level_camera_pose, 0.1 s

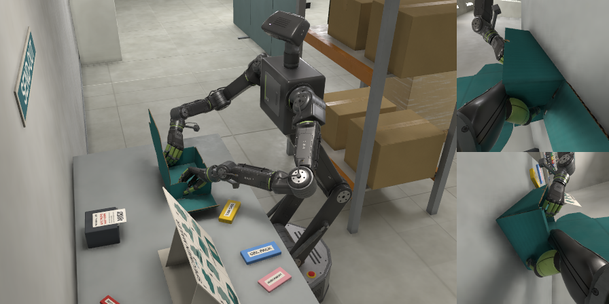R -270 1088 1679, -47 82 -32, 40 -13 -91, 3, tips 17 40 123, 22 58 125, 4 59 125, -12 60 121, -27 61 109. L -185 1087 1462, -73 65 -24, 35 6 -93, 0, tips 16 -39 123, 21 -50 125, 3 -50 124, -12 -50 122, -29 -50 110. Base. Camera 1119, -1 53 85, 100 1 0
R433772670453582468540487409003t500500500i500500500m500500500r500500500l500500500 L454772615427565476535506407000t500500500i500500500m500500500r500500500l500500500 B500500500

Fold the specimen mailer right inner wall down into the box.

R432772670453582468540487409000t504536479i498482492m501491496r500496498l500497499 L454774614428565476536506407000t505462478i497523488m501509495r501505498l502503499
